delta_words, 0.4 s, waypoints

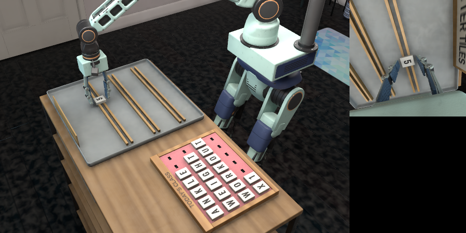R -309 911 1168, 0 100 0, -85 0 -52, 58. Base. Camera 957, -1 66 75, 100 1 0

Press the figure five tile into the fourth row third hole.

R down 1 tipaway 0 close 28 B499500500
